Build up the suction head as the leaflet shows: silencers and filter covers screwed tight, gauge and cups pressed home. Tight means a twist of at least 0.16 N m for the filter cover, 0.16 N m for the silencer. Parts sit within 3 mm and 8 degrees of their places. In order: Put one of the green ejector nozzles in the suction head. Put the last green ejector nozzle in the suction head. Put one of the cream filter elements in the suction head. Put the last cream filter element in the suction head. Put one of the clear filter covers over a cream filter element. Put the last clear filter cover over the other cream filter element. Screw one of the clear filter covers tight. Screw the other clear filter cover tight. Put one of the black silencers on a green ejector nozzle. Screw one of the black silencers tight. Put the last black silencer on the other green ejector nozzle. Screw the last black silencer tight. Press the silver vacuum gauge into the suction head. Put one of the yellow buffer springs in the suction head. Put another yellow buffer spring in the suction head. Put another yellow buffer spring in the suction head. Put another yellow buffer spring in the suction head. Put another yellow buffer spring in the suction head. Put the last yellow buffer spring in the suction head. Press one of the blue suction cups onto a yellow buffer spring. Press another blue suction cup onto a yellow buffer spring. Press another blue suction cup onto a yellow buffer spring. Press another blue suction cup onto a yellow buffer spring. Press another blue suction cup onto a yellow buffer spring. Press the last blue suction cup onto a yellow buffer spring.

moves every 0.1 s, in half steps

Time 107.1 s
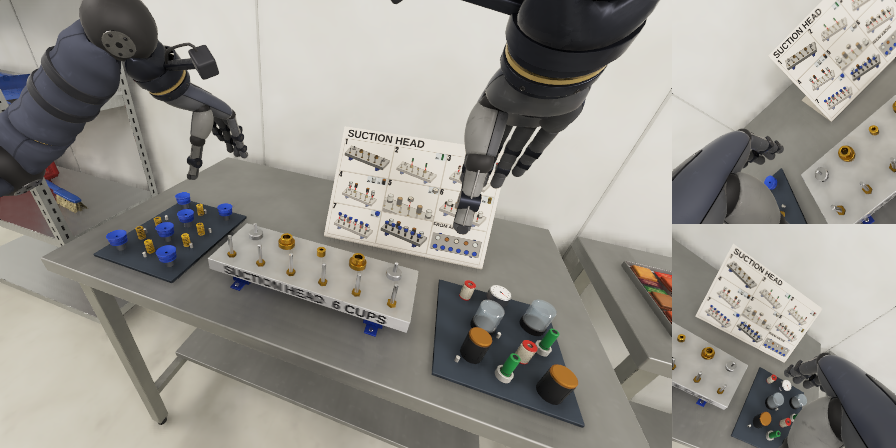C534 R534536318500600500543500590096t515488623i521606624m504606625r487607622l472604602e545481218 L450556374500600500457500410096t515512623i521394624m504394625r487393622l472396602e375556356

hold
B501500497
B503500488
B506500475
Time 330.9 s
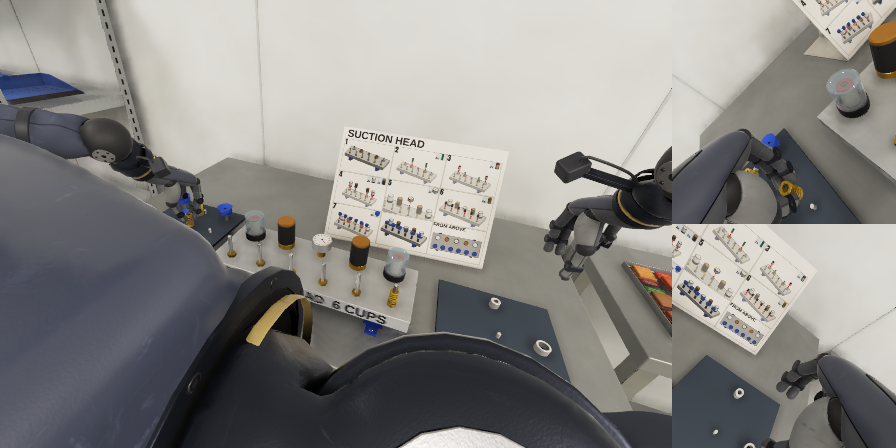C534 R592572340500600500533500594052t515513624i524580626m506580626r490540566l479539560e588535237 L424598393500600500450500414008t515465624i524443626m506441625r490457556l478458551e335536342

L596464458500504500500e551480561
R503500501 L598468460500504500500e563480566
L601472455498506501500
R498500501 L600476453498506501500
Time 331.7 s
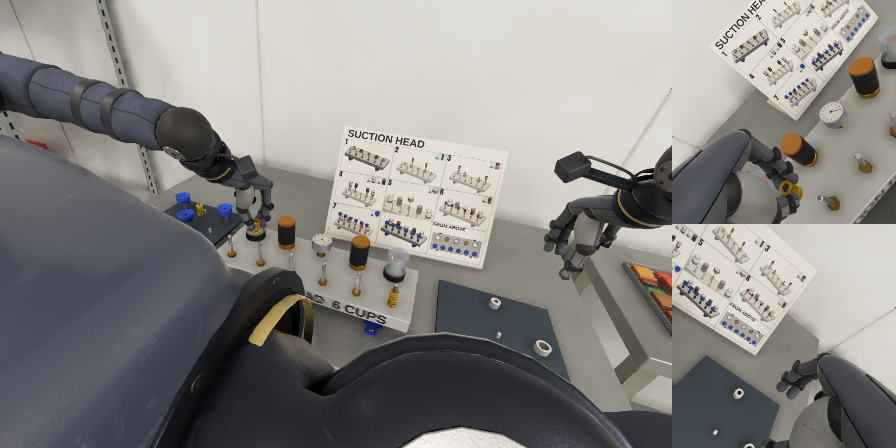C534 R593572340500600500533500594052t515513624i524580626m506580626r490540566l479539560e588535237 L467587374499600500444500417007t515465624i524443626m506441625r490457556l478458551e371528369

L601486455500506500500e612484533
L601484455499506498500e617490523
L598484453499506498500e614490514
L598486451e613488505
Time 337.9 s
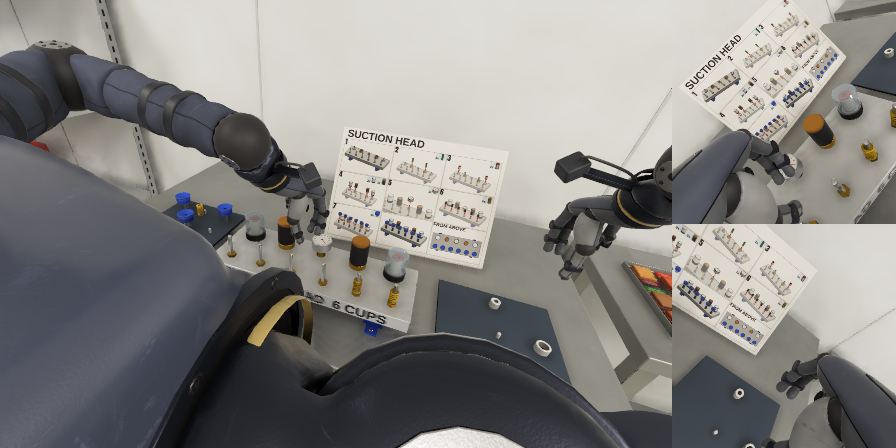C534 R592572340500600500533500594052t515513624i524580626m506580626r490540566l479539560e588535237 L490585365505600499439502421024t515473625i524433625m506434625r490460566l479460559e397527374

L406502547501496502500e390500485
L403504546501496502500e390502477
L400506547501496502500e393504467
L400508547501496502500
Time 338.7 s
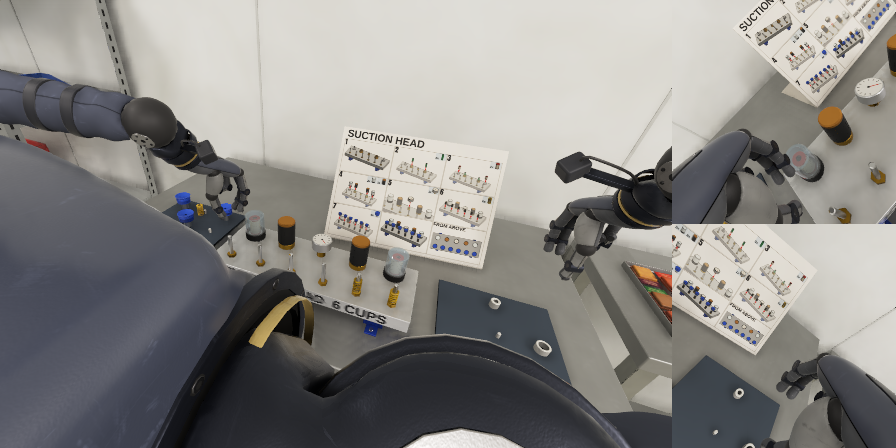C534 R593572340500600500533500594052t515513624i524580626m506580626r490540566l479539560e588535237 L446588386503600500444501417024t515473625i524433625m506434625r490460566l479460559e352531358

L403516546501496502500
L403518546501496502500
L403522546501496502500
L406522547501496502500
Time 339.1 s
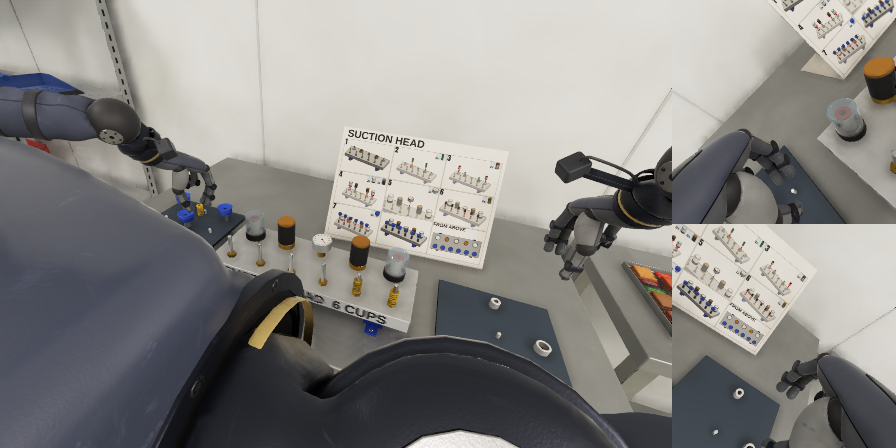C534 R593572340500600500533500594052t515513624i524580626m506580626r490540566l479539560e588535237 L425592396501600500446501416024t515473625i524433625m506434625r490460566l479460559e338534345

L406524547501496502500
L403524546501496502500
L407526545501494502500
L412530545
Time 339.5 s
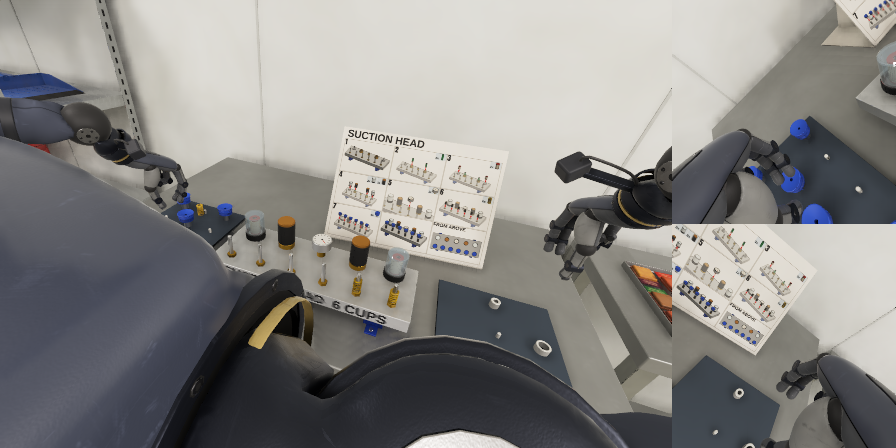C534 R593572340500600500533500594052t515513624i524580626m506580626r490540566l479539560e588535237 L407597405501600500449501414024t515473625i524433625m506434625r490460566l479460559e331536336

L417542544500496500500
L426550537501496502500
L452548522
L480538509e502500506
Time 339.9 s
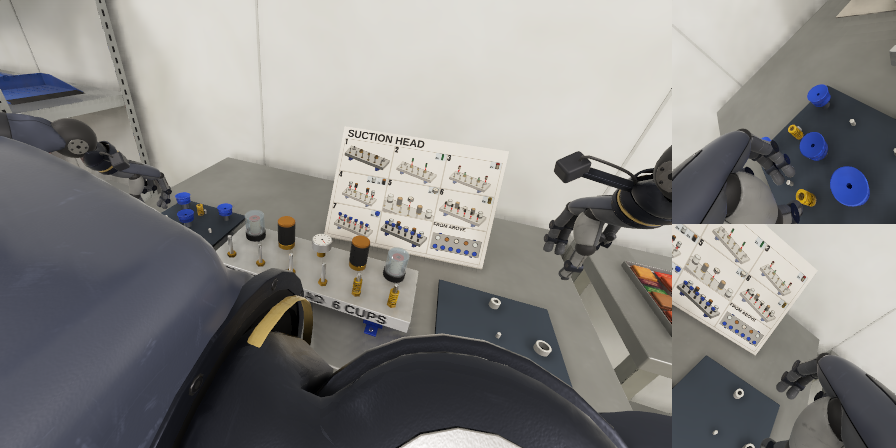C534 R592572340500600500533500594052t515513624i524580626m506580626r490540566l479539560e588535237 L392607413500600500451500413024t515473625i524433625m506434625r490460566l479460559e329538333

L496522501e502498506
L499508498500500500500e499498503
hold
L500498500
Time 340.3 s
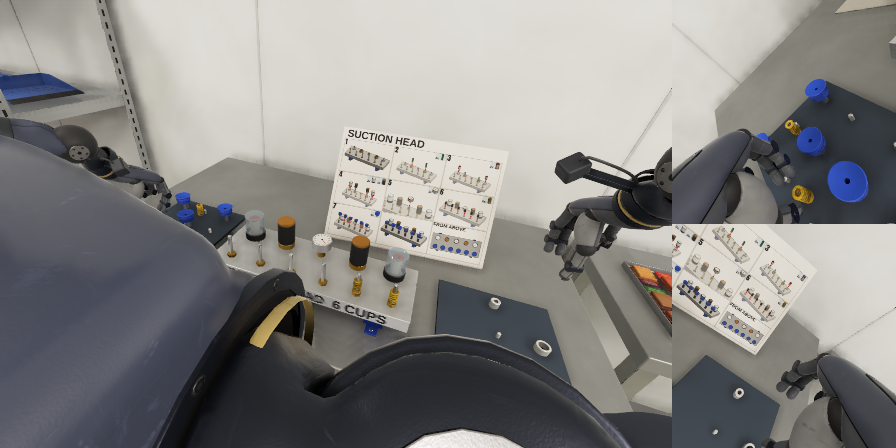C534 R593572340500600500533500594052t515513624i524580626m506580626r490540566l479539560e588535237 L391610413500600500451500413024t515473625i524433625m506434625r490460566l479460559e330538333

L500500500
L502512499
L502524499
L500530500
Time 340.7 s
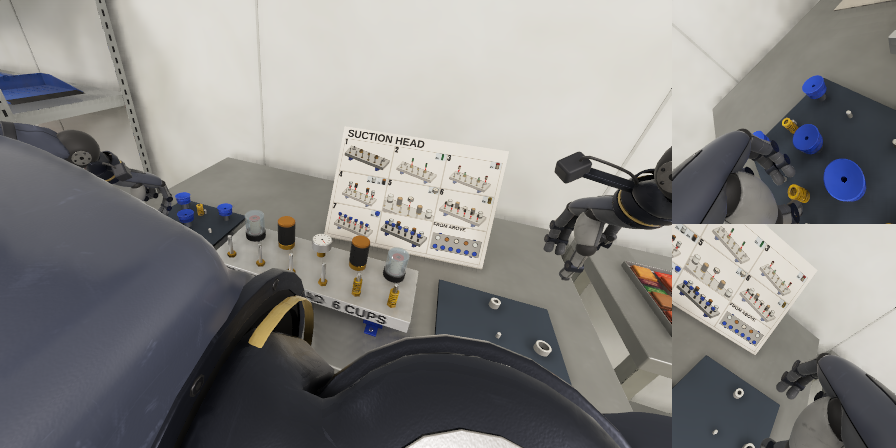C534 R593572340500600500533500594052t515513624i524580626m506580626r490540566l479539560e588535237 L391613413500600500451500413024t515473625i524433625m506434625r490460566l479460559e330538334

L498528501
L497516499
L499506498
hold
Lt500495500i500504500m500504500
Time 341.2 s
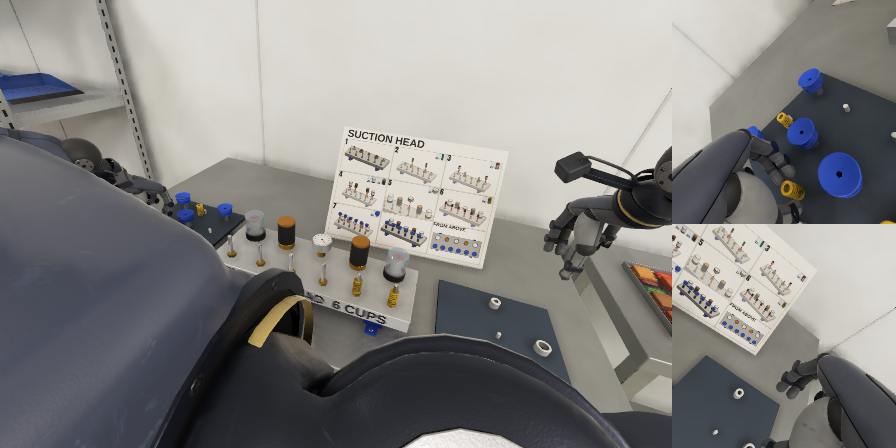C534 R593572340500600500533500594052t515513624i524580626m506580626r490540566l479539560e588535237 L391616413500600500451500413024t515473625i524433625m506434625r490460566l479460559e331539335

Lm500505500
Lt500495500i500505500
Lt500495500i500505500m500505500
Lt500495500i500505500m500505500
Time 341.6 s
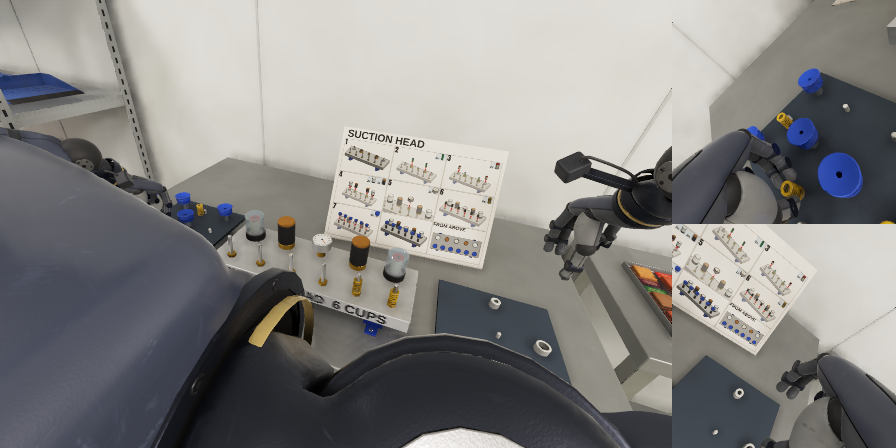C534 R593572340500600500533500594052t515513624i524580626m506580626r490540566l479539560e588535237 L391616413500600500451500413013t515467625i524439625m506439625r490460566l479460559e331539335

Lt500495500i500505500m500505500
L500498500t500499500i499501500m500501500
L500488500t500494498i499502499m500502499r500500499l500500499
L502476499t500489496i499503498m500504497r500500497l500500497
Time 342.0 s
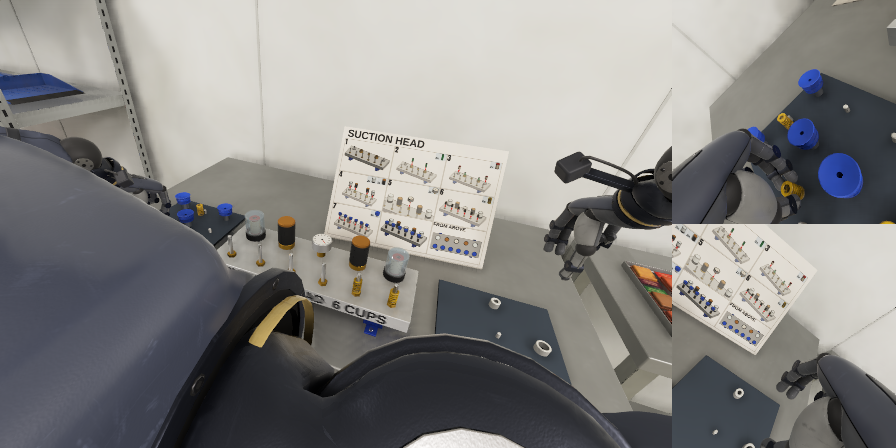C534 R593572340500600500533500594052t515513624i524580626m506580626r490540566l479539560e588535237 L391615413500600500451500413010t515466625i524441626m506441626r490460566l479460559e331539335

L502460499i499504498
L502450499t501489497i499506499m500506498r500500497
L500456500t501490497i499506499r500500497l501499498
L500470500l501499498
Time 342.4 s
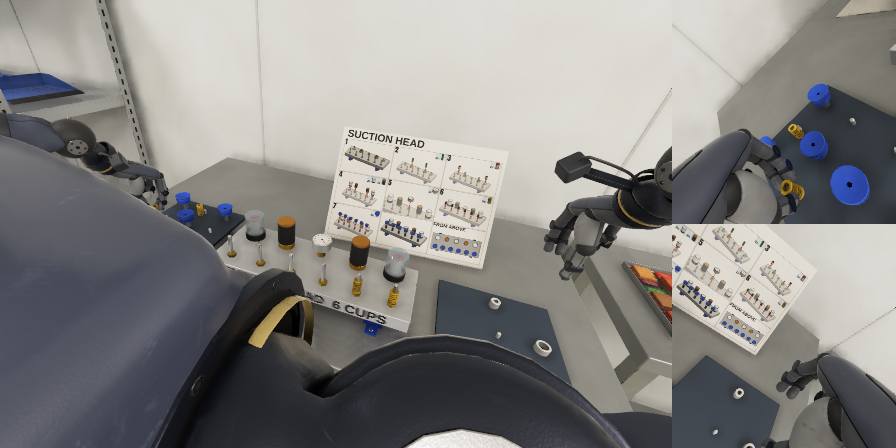C534 R593572340500600500533500594052t515513624i524580626m506580626r490540566l479539560e588535237 L391606413500600500451500413008t516464624i524441626m506441626r490460562l479460556e329538333

L500486500r500500497l501499498
Lr500499497l500500498
hold
Lr500499497l500500498
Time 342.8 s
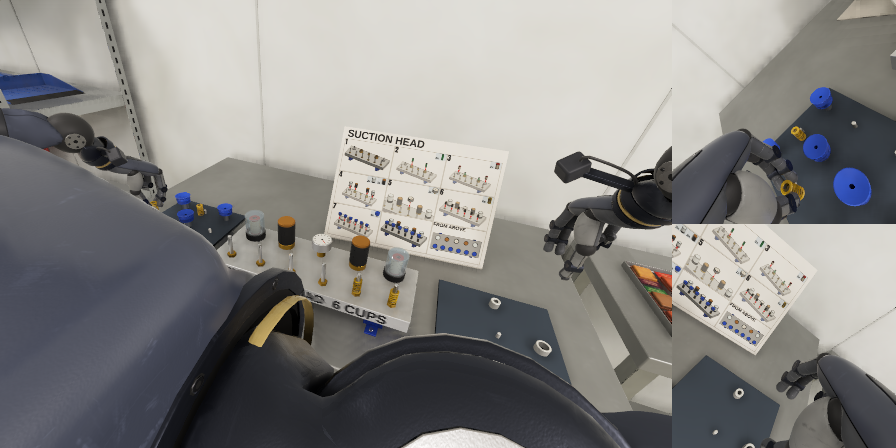C534 R593572340500600500533500594052t515513624i524580626m506580626r490540566l479539560e588535237 L391604413500600500451500413008t516464624i524441626m506441626r490459559l478459553e329537332

L502498499
L511488496500498500500
L526476489r500499499l500499499
L553468475500494500500
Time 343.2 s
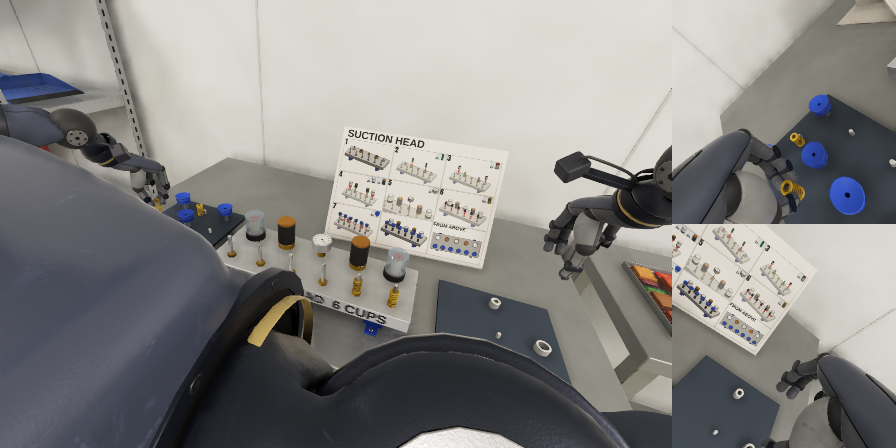C534 R592572340500600500533500594052t515513624i524580626m506580626r490540566l479539560e588535237 L395601411500600500452500412008t516464624i524441626m506441626r490459557l478459552e329537333

L578464462500488500500
L591466458500486500500r500498499e524488534
L595472455500486500500e529484545
L596478452500486500500e539486555
